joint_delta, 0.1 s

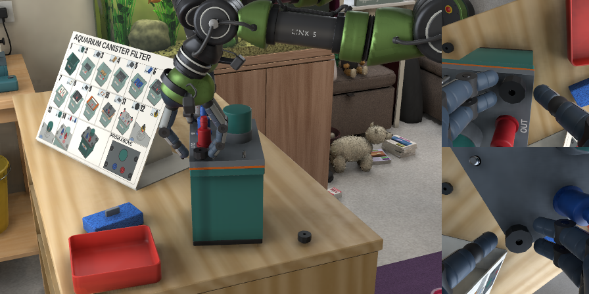R joints -15 44 42 -29 -102 -57, 710 -99 205, 8 10 -99, 31 94 12, 34, tips 0 -26 145, 12 25 146, -12 25 146. L joints -13 32 65 -4 -63 -167, 709 78 208, -12 -5 -99, 99 -3 -12, 34, tips 0 26 145, 12 -25 147, -12 -25 147. Torso joints 845. Base. Camera 666 1128 672, 0 -92 -40, -100 0 -2

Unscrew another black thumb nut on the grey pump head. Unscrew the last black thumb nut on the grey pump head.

R500500500500501500498t500503500i500497500m500497500 L500500499500500500499t500497500i500502500m500503500 B500500500
